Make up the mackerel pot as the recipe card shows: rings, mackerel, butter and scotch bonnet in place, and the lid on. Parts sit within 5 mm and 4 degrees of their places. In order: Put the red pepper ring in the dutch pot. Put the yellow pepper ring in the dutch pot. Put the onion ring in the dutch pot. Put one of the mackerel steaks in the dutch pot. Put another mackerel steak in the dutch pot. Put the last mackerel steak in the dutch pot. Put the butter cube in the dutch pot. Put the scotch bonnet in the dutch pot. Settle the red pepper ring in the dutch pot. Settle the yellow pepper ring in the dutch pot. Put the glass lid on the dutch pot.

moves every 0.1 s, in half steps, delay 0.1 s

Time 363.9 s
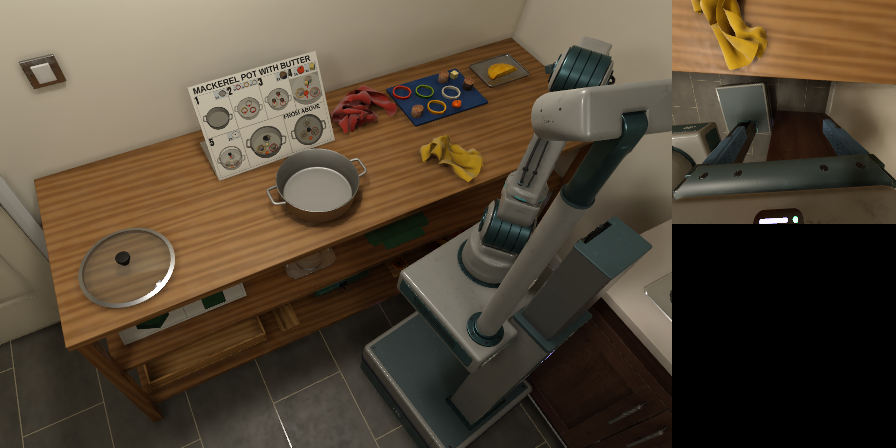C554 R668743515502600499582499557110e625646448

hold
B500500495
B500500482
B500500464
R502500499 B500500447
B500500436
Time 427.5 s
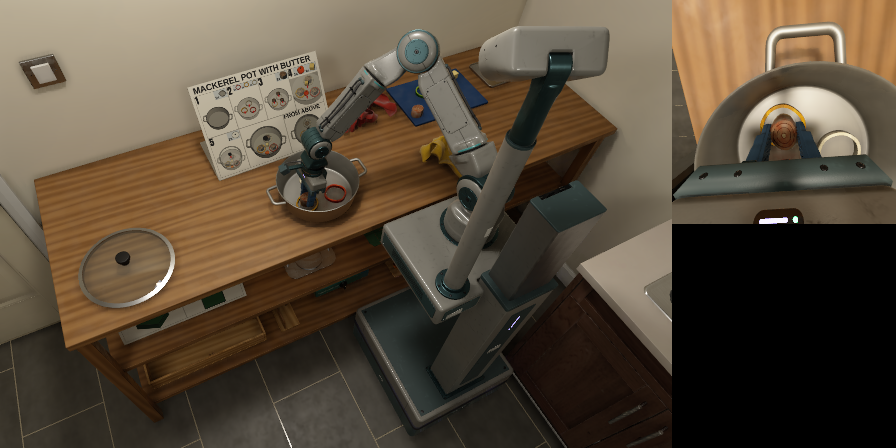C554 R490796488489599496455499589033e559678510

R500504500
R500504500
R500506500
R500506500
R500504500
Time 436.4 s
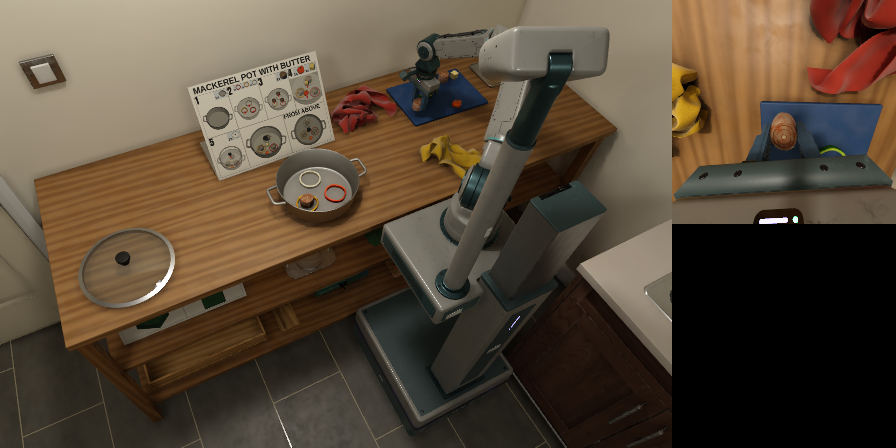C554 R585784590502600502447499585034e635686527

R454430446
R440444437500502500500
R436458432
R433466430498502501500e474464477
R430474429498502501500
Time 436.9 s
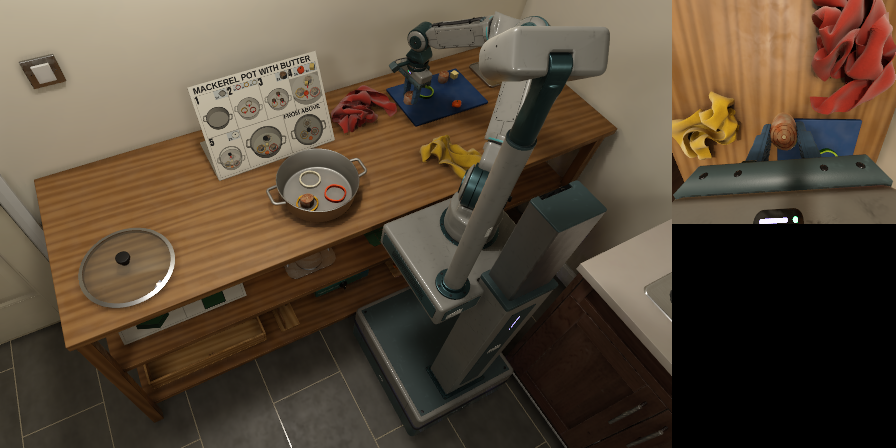C554 R572769576502600503448499585034e630675520

R425480429500504500500
R423484428
R423486428498502501500e459480488
R425488429498502501500
R425488431500504500500
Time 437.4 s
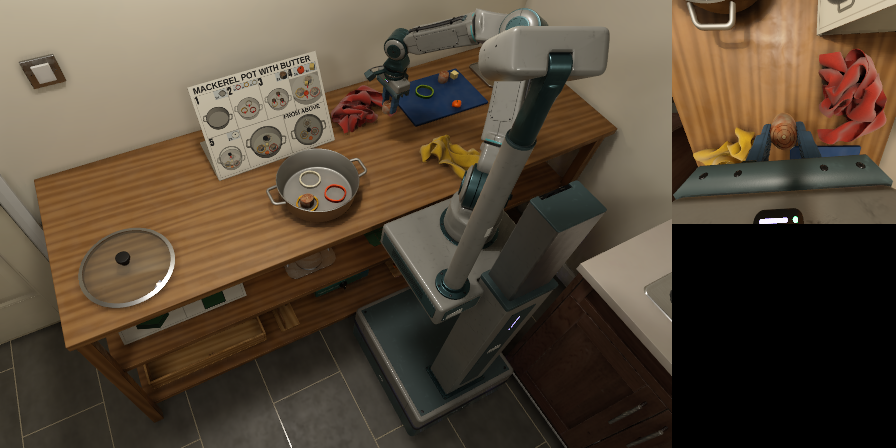C554 R552764557502600502450499587034e620667515

R423488432e451490494
R422488435500502500500
R423494436498502501500
R417496435498502501500
R415500435500502500500
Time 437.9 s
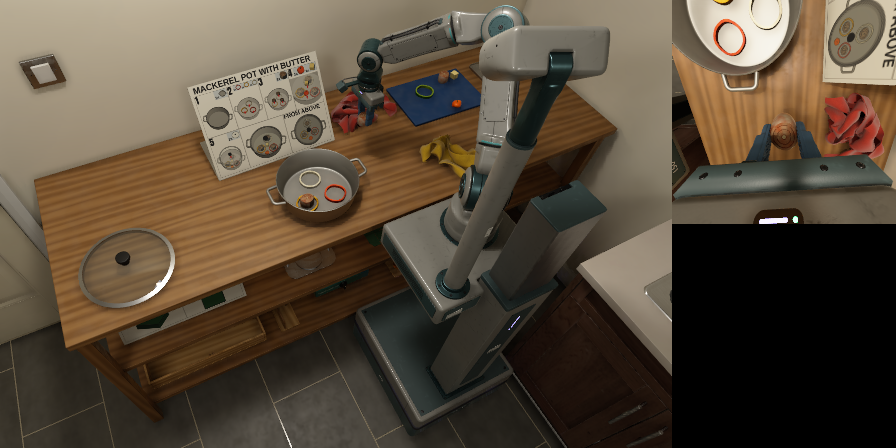C554 R532761539502600502453499588034e606664513

R418502436500502500500
R419504438500502500500e436514505
R419508443
R418518445499502503500
R420528446
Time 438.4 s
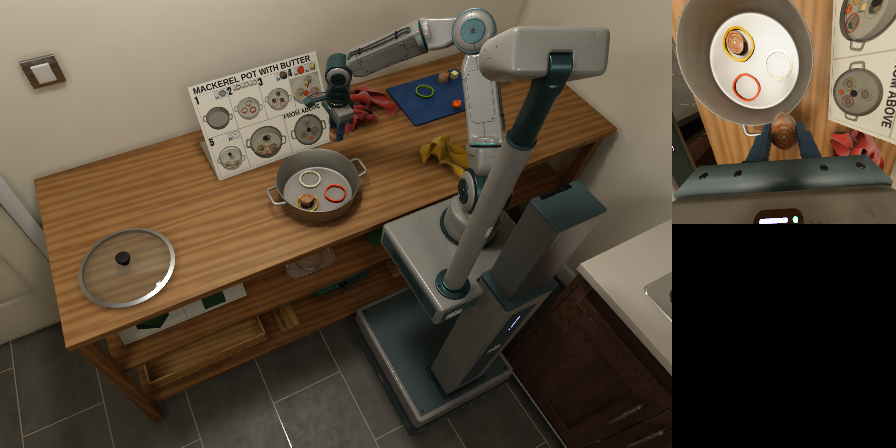C554 R507762521502600502454499589034e584668514

R432552456500502500500
R446576470
R466590483e444550521
R482592490
R495582494
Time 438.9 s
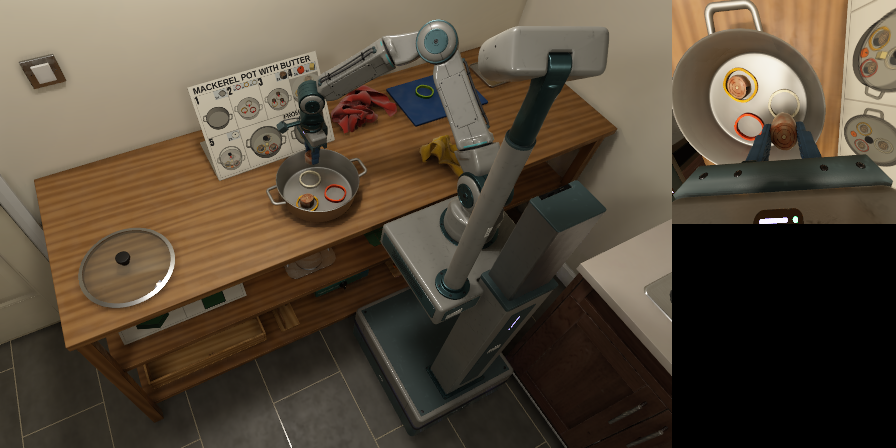C554 R493778513502600502455499589034e569677516

R498570495
R499552498
R501534502
R500516500
hold
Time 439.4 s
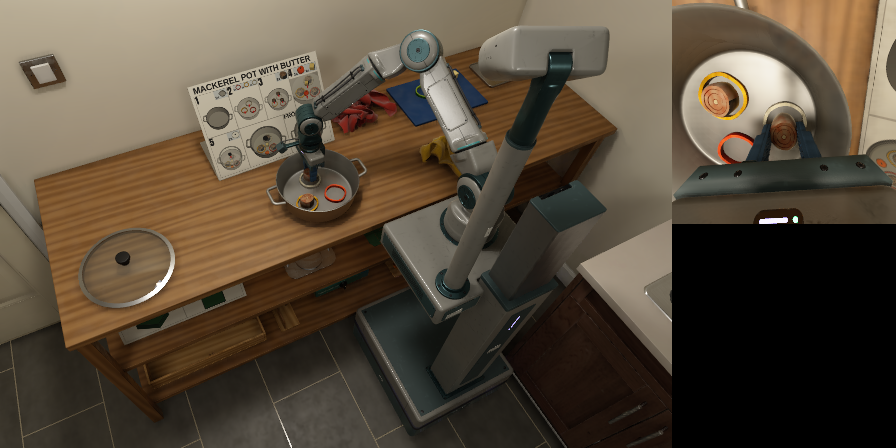C554 R492795512502600502455499590034e562685519

R500500500
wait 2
R501502502
hold
R503504501
R503504501
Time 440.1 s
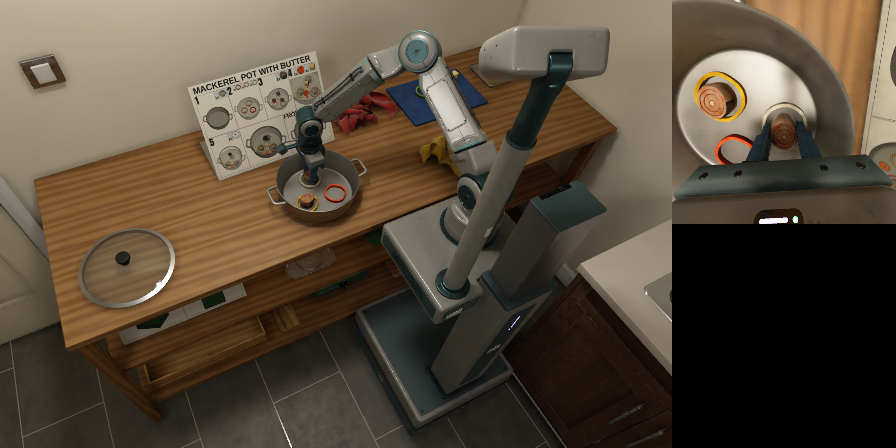C554 R492796512502600502455499589034e562686519

R501506502
R498506501
R499506498
R500504500
R500504500
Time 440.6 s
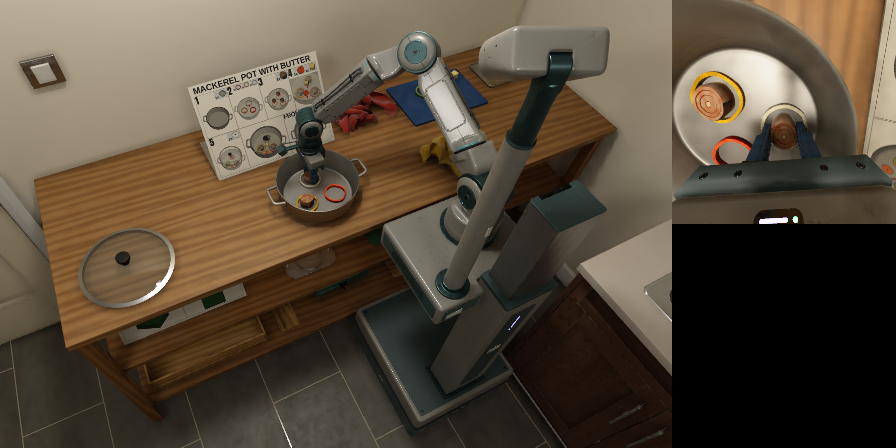C554 R492798512502600502455499589034e561686520

R500506500
R500506500
R500500500
hold
hold
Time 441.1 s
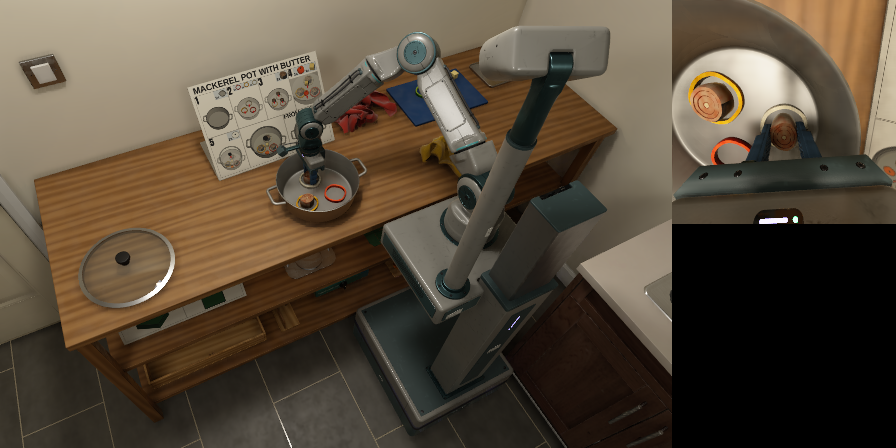C554 R492798512502600502455499589034e561687520

hold
hold
hold
R502498499500502500518
hold
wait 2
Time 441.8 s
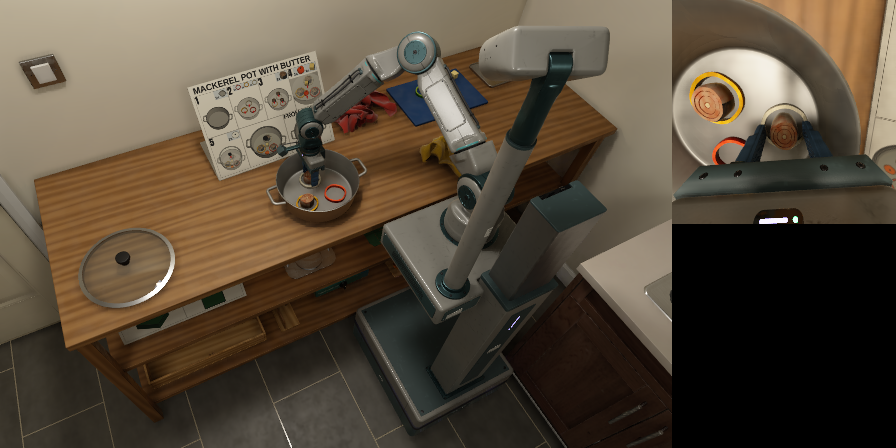C554 R492798512502600502456499590052e561686520

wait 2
R500484500
R500464500
R501444502
R504432505
R512420512
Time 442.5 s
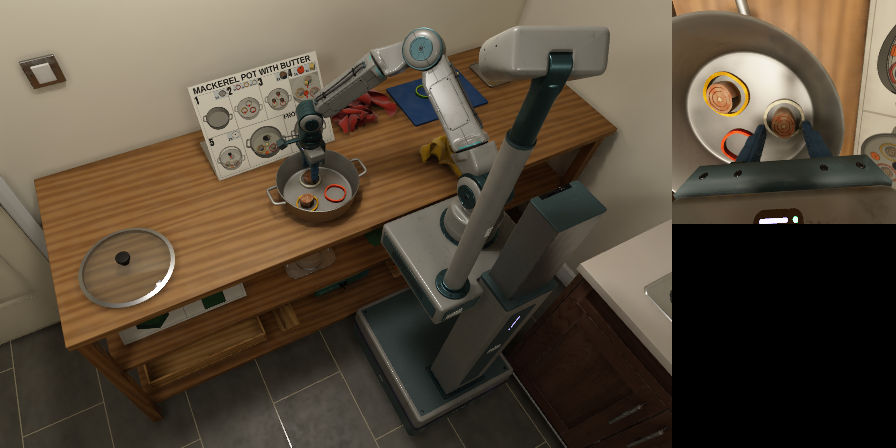C554 R492789512502600502456499590052e564683518

R525416521
R544422533500498500500e564460495
R560436545
R572454557501496497500
R579468563
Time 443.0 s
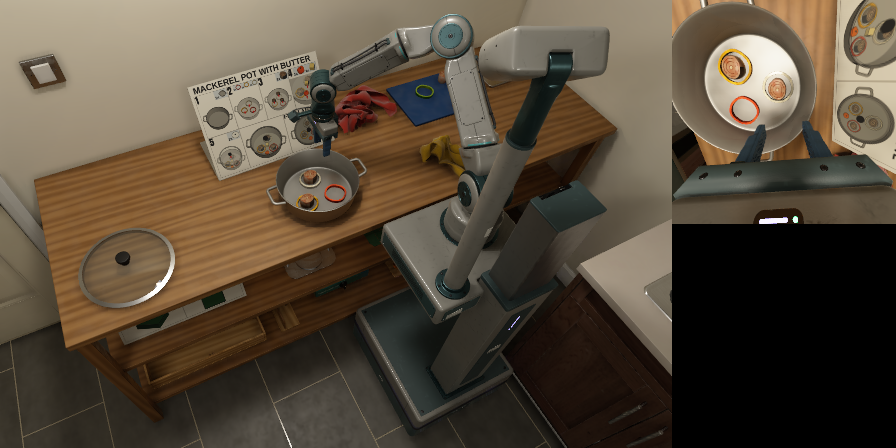C554 R503770521502600502455499589052e578672516

R582478568503494497500
R583486572503494497500e565488503
R581492571503494497500
R581496571502492495500
R580498573504492494500
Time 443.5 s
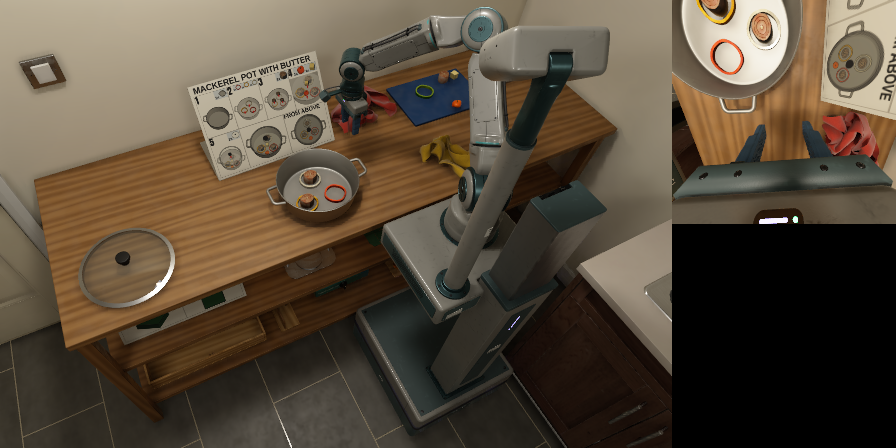C554 R527765541505600505449498586052e599666515

R577500577505492496500e548506509
R575502578505492496500
R574504576504490494500
R573504572504490494500
R570504571505492496500
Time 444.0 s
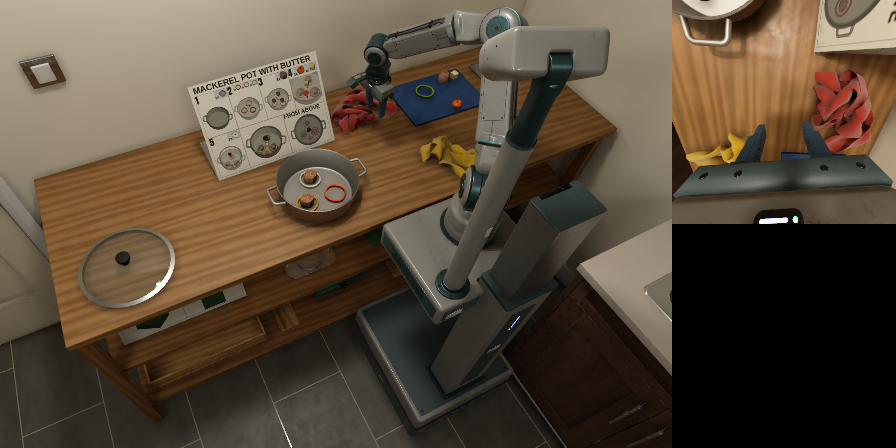C554 R547766561509599509442498581052e611668517

R574504574505492496500e539516513
R575504578504490494500
R574508580504490494500
R572508579506490495500
R572510579505490496500
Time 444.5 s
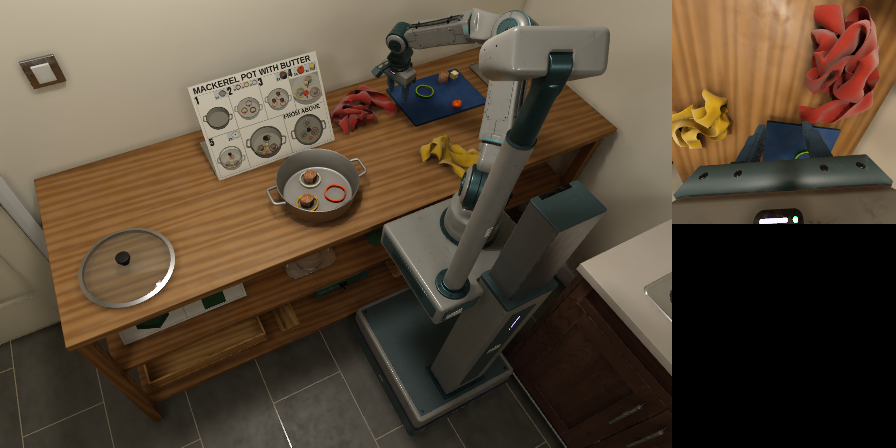C554 R567767581512598513435498576052e620673521

R572510579505492496500e530532522
R572512579504492494500
R571512578504492494500
R568514577505492496500
R567516579505492496500
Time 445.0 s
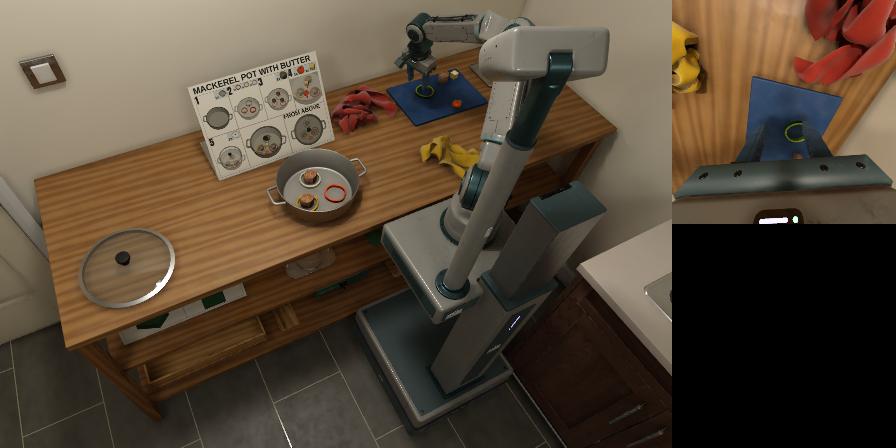C554 R584770600515597517430499571052e625680526

R568516581505492496500e521546528
R568516581505492496500
R567518579505494498500
R562520577504496498500
R559522581503496497500
